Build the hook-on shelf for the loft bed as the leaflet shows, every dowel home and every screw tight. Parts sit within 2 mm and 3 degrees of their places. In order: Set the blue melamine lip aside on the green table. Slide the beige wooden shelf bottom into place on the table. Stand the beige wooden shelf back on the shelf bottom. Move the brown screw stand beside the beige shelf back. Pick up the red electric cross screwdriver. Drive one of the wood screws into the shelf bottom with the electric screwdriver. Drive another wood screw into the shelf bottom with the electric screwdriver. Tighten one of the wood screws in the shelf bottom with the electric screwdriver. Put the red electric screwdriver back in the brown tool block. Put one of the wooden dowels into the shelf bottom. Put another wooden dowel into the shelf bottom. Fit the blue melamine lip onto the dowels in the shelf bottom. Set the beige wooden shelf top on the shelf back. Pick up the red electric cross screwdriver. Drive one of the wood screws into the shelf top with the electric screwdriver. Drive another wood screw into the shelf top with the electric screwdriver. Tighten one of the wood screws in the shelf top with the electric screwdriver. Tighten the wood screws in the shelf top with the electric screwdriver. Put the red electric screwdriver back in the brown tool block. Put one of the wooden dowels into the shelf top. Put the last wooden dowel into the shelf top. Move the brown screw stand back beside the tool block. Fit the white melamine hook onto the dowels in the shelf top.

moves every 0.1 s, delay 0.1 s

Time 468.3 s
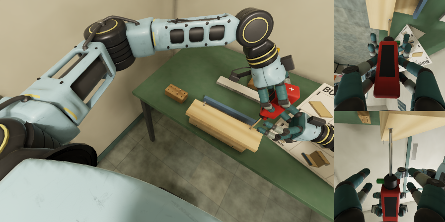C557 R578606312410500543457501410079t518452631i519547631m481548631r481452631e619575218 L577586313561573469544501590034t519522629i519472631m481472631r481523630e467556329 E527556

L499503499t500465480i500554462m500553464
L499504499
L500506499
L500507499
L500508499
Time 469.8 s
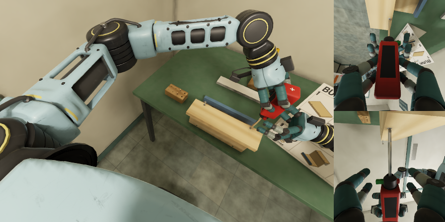C557 R579606312410500543457501410079t518452631i519547631m481548631r481452631e620575219 L579587313561572468546500589034t518523629i519473631m481472630r481523630e469558330 E527556

L500508500
L499506500
L499504501
L499502501
L498501501
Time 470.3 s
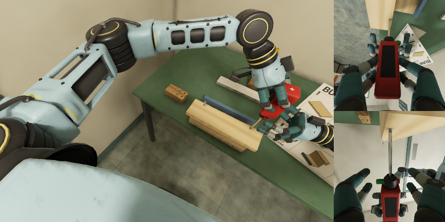C557 R578606312410500543457501410079t518452631i519547631m481548631r481452631e619575219 L578587313561572468545501589034t518523629i519473631m481472630r481523630e468557329 E527556

L498499501
L497498500
L497496500
L497495500
L497492500
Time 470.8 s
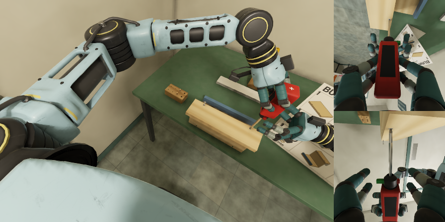C557 R578606312410500543457501410079t518452631i519547631m481548631r481452631e619575218 L577586313561573469544501590034t519523629i519472631m481472630r481523630e467557329 E527556

L497490499
L498491499
L498493499
L499495499
hold
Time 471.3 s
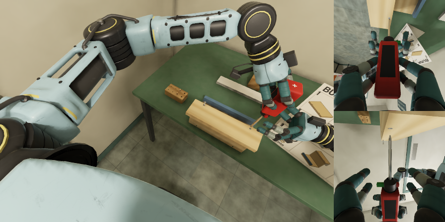C557 R578606312410500543457501410079t518452631i519547631m481548631r481452631e619575218 L577584313561573469544501590034t519523629i519472631m481472631r481523630e467556329 E527556

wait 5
L498499499
hold
hold
L498500499500500499500e500499500
L498502498
L498504498
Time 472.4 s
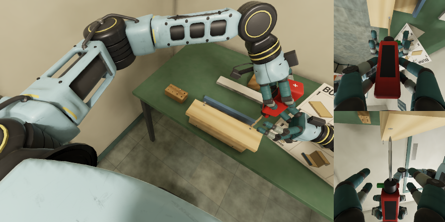C557 R578606312410500543457501410079t518452631i519547631m481548631r481452631e619575218 L578584313562573469544501590034t519523629i519472631m481472631r481523630e467556329 E527556

L497505498500500499500
L498505499
L498505499
L498504499
L498503499
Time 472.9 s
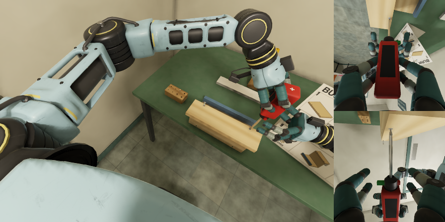C557 R578607312410500543457501410079t518452631i519547631m481548631r481452631e619575218 L578587312562572469544500590034t519523629i519472631m481472631r481523630e467557329 E527556

L498502499
L499502499
L499503499
L499504499
L499505499
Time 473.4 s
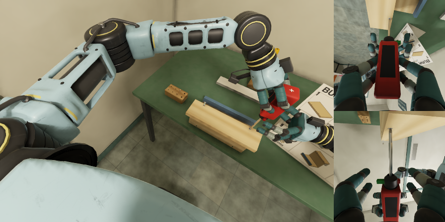C557 R578607312410500543457501410079t518452631i519547631m481548631r481452631e619575219 L578587312562572469544500590034t519523629i519472631m481472631r481523630e467558329 E527556

L500506499
L501507499499499500500
L501508499
L501509500
L501510500
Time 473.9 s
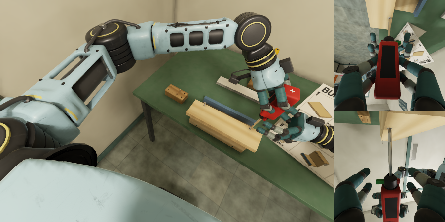C557 R578607312410500543457501410079t518452631i519547631m481548631r481452631e619575219 L578587312562571469545500589034t518523629i519473631m481472631r481523630e468558329 E527556

hold
hold
hold
hold
hold
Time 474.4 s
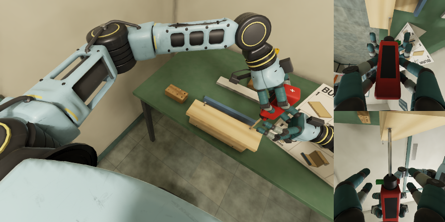C557 R579607312410500543457501410079t518452631i519547631m481548631r481452631e620575220 L579588313562571468545500589034t518523629i519473630m481472631r481523630e468559330 E527556

hold
hold
hold
hold
hold
hold
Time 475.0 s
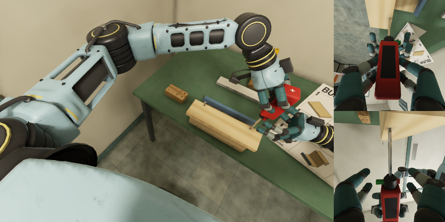C557 R579607312410500543457501410079t518452631i519547631m481548631r481452631e619575219 L579588313562571468545500589034t518523629i519473630m481472631r481523630e468559329 E527556

hold
hold
hold
hold
hold
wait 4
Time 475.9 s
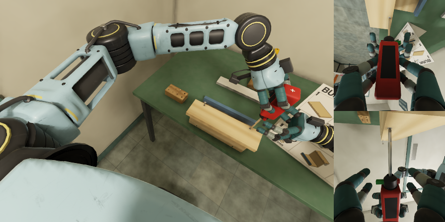C557 R579607312410500543457501410079t518452631i519547631m481548631r481452631e619575219 L579588312563571468545500589034t518523629i519473630m481472631r481523630e468559330 E527556

hold
hold
hold
hold
hold
hold
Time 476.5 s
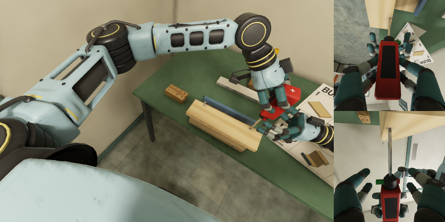C557 R579607312410500543457501410079t518452631i519547631m481548631r481452631e619575219 L579588312563571468545500589034t518523629i519473630m481472631r481523630e468559330 E527556

hold
hold
hold
hold
hold
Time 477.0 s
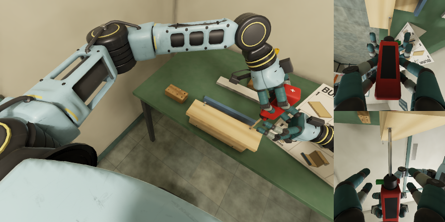C557 R579607312410500543457501410079t518452631i519547631m481548631r481452631e619575219 L579588312563571468545500589034t518524629i519473630m481472631r481523630e468559329 E527556

hold
hold
hold
hold
hold
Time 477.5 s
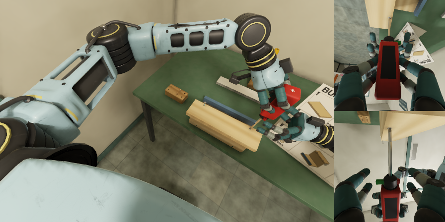C557 R579607312410500543457501410079t518452631i519547631m481548631r481452631e619575219 L579588312563571468545500589034t518524629i519473630m481472631r481523630e468559329 E527556

hold
hold
hold
hold
hold
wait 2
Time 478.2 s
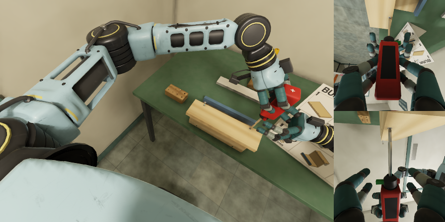C557 R579607312410500543457501410079t518452631i519547631m481548631r481452631e619575219 L579588312563571468545500589034t518524629i519473630m481472631r481523630e468559329 E527556

hold
hold
hold
hold
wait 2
L499509500500490501500
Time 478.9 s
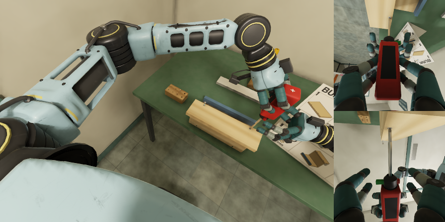C557 R579607312410500543457501410079t518452631i519547631m481548631r481452631e619575219 L579588312563571468545500589034t518524629i519473630m481472631r481523630e468559329 E527556

L498509499500483501500
L498509499500476501500e490486503
L498509499499476501500
L499509499499482501500
hold
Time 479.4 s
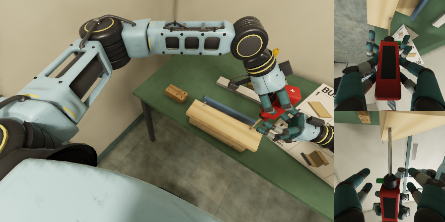C557 R579607312410500543457501410079t518452631i519547631m481548631r481452631e619575219 L579588312568571482526500596034t518524629i519473630m481472631r481523630e465555330 E527556

hold
hold
hold
hold
hold
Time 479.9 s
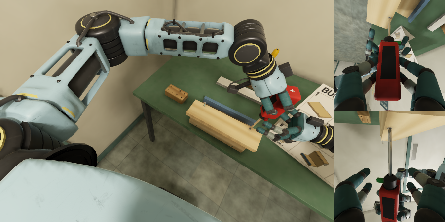C557 R579607312410500543457501410079t518452631i519547631m481548631r481452631e619575219 L579588312569571486519500598034t518524629i519473630m481472631r481523630e464554330 E527556

L500510500
L500511500
L500512500
hold
hold
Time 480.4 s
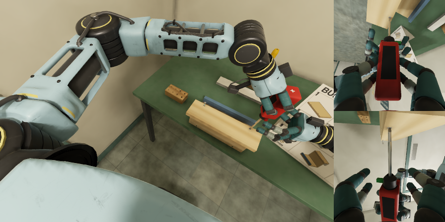C557 R579607312410500543457501410079t518452631i519547631m481548631r481452631e619575220 L579588313569571486520500598034t518524629i519473630m481472631r481523630e465554331 E527556

hold
Li500552464
hold
hold
R499506500499504500500
R499513499500509500500i500499500
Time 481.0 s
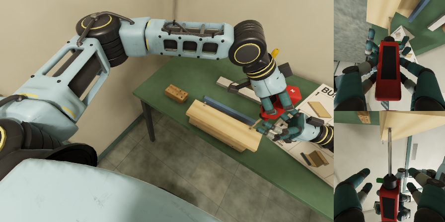C557 R579607312410500543457501410079t518452631i519547631m481548631r481452631e619575220 L579588313569571486520500598034t518524629i519473630m481472631r481523630e465554331 E527556

R499520499500516500500t500506500i500490500m500491500r500508500
R499522498500520500500t500505500i500494500m500496500r500504500
R498521498500523501500t500505500i500494500m500495500r500504500
R498518497500524501500t500510500i500495500m500491500r500509500
R498515498500525501500t500511500i500495500m500490500r500511500
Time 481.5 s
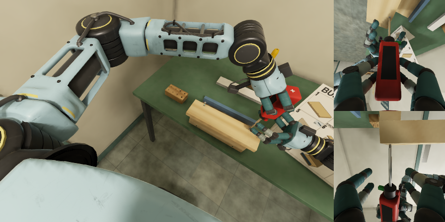C557 R578615312423499564436501423067t518458631i519540631m481542631r481457631e619578209 L579588313569571486520500598034t518524629i519473630m481472631r481523630e465554331 E527556

R498512497500525501500t500509500i500489500m500488500r500511500
R498510497500525501500t500512500i500488500m500488500r500512500
R498508498500524501500t500512500i500488500m500488500r500512500
R498506498500521501500t500512500i500488500m500488500r500513500
R498504499499516501500t500505499i500493499m500492498r500508498
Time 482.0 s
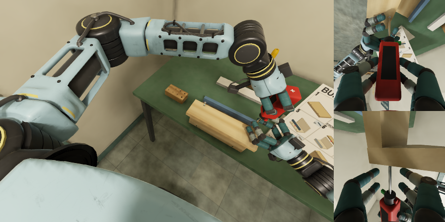C557 R578619312450498587413500450034t518476631i519526631m481525631r481474632e617581199 L579588313569571486520500598034t518524629i519474630m481472631r481523630e465554331 E527556

R498502500500510500500t500517494i500475491m500474490r500526490
R499501500500505500500t500503499i500496499m500496499r500505499
Rt500512496i500482493m500482493r500519493
Rt500494503i500508504m500508504r500491504
Rm500510504r500490504
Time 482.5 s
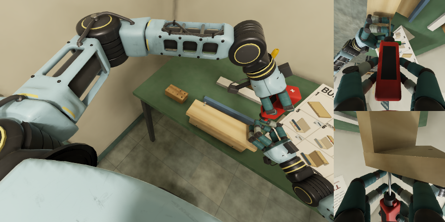C557 R578620312461498592408500461007t518488628i519511627m481510628r481491628e616583197 L579588313570571486520500598034t518524629i519474630m481472631r481523630e465554331 E527556

Rt500492503i500510504m500512504r500488504
Rt500497501i500505502m500505502r500495502
Ri500501500m500501500r500499500
Rt500501500i500498500m500497499r500503499
Rt500505500i500494500m500493499r500507499
Ri500495500r500506500
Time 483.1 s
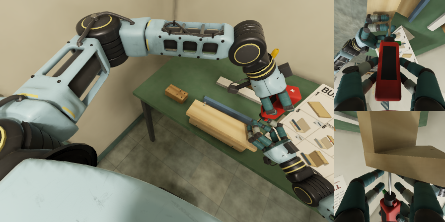C557 R578620312461498592408500461020t518482631i519518631m481519632r481482631e616583196 L579588313570571486520500598034t518524629i519474630m481472631r481523630e465554331 E527556

Rt500505500i500495500m500495500r500505500
Rt500505500i500495500m500495500r500505500
Rt500505500i500495500m500495500r500505500
Rt500505500i500495500m500495500r500505500
Rt500505500i500499500m500499500r500505500
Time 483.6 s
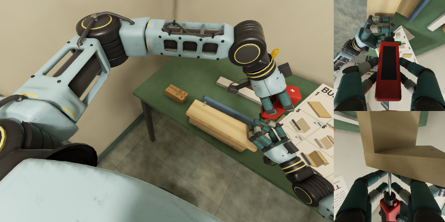C557 R578620312461498592408500461005t518490631i519511631m481511631r481490631e616583196 L579588313570571486520500598034t518524629i519474630m481472631r481523630e465554331 E527556

Rt500508496i500487494m500487494r500512494
Rt500521487i500467478m500467478r500531479
Rt500531476i500454458m500455459r500543460
Rt500532474i500453454m500454454r500544456
Rt500531476m500454455
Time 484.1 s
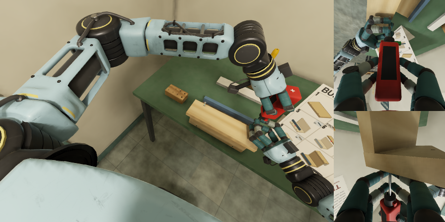C557 R578620312461498592408500461000t518494630i519509631m481509631r481494630e616583196 L579588313570570486520500598034t518524629i519474630m481472631r481523630e465554331 E527556

Rr500543458
Rt500525481i500458457m500460459r500536462
Rt501523482m500458457r500536463
Rt501495503i500494497m500493497r500500501
R503501496t500508496i500474483m500474483r500519488
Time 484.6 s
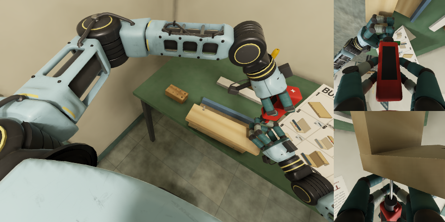C557 R578620313461498592408500461000t518500625i519506630m481506630r481500627e616584197 L579588312570570484520502598034t518524629i519473630m481472630r481523630e465554330 E527556

R503501496500499500500t500520486i500460464m500459463r500534469
R503501496500495500500t500525480i500456456m500458457r500539459
R504501497500491500500t500525481m500457455
R505500497501485500500r500538460
R506500497501481500500t500523483
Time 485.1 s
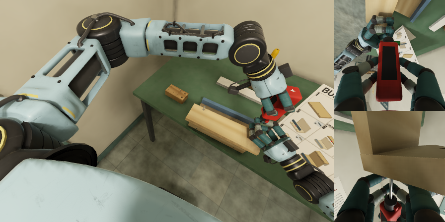C557 R578620313456498590410500456000t518500625i519506630m481505630r481500628e617583198 L579588312570570485520502598034t518524629i519473630m481472630r481523630e465554330 E527556

R506501497501479500500
R506501497500478499500
R507501496500478499500e504494526 L500511501
R507501496500477499500
R508501498500477499500
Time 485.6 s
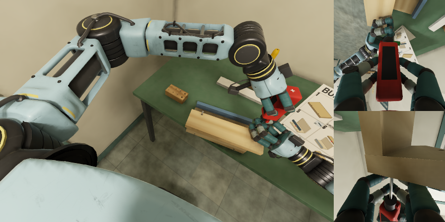C557 R578620312431497573427501431000t518500625i519506630m481505630r481500627e619581206 L579588312570570485519502598035t518524629i519473630m481472630r481523630e465554330 E527556

R507502501500478499500
R507502502500478499500
R508501502500478499500i500456455r500537462
R509501503500478499500
R509501503500479499500
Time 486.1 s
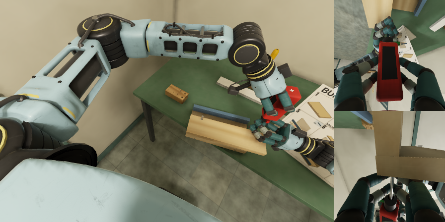C557 R578620312412498547453501412000t518500625i519506630m481505631r481501627e618582220 L579589312570570484519503598035t518524629i519473630m481473630r481523630e466555331 E527556

R510501503500482500500
R508501502500486500500
R508501502501491500500
hold
hold
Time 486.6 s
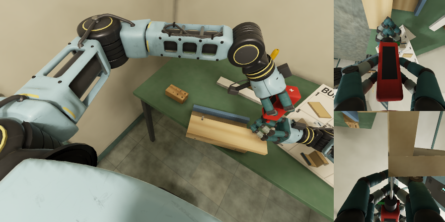C557 R578620312404498526473501404000t518500625i519506630m481505631r481501627e614583234 L580589313570569485519502598035t518524630i519473630m481473630r481523630e466555331 E527556

hold
R506501501
R503500500t500518488i500460464m500460464r500532471 L500509502502498503500
R501500499t500498500i500484488m500484488r500508493 L499506501502498502500
R499500499500500500500t500489505i500502499m500503499r500491503 L498503500501499501500
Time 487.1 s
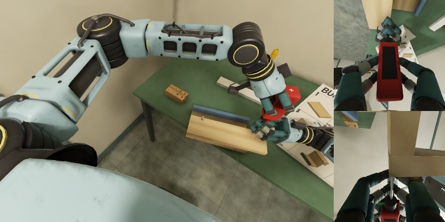C557 R577620312403498526474502403000t518500625i519506630m481505631r481501627e613583234 L579589312570569485520502598035t518524630i519473630m481473630r481523630e465555331 E527556

R499500499t500474505i500521500m500521500r500473504 L497500499
Rt500471505i500526501m500526501r500468504 L497498498501500500500
R501498498i500524501r500475502 L497496498
R504497497i500513500 L497494498
R509495495i500505500 L497492499
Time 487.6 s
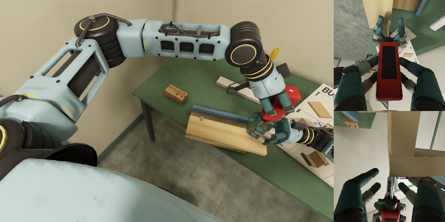C557 R576620311403498526474502403045t518469631i519531631m481529631r481470631e612583232 L578588311571569484520502598035t519524629i519473630m481473630r481523630e462555330 E527556

R514494494 L497490499
R517494494 L498490500
R517494495m500501500 L498491499
R512496496
L498496499
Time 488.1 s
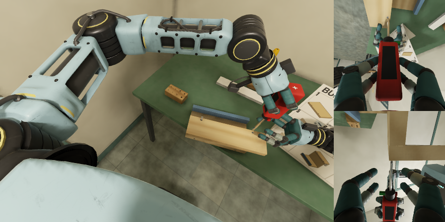C557 R583618309403498526474502403049t518468631i519533631m481533631r481467631e613582231 L577585311570569485519501598035t519524629i519473630m481473630r481523630e463553330 E527556

hold
hold
hold
R507499497
R517500494
R529501490504501499500
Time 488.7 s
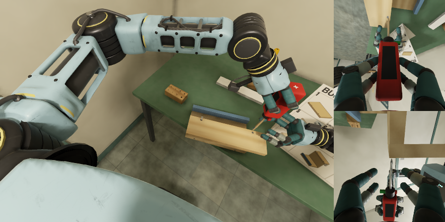C557 R585617308403498526474502403049t518468631i519533631m481533631r481467631e613582231 L577584311570569485519501598035t519524629i519473630m481473630r481523630e463553330 E527556

R534503487508502497500
R528505486514503495500
R518506486519503494500i500499500m500499500
R507507486522504493500
R503507487523505492500
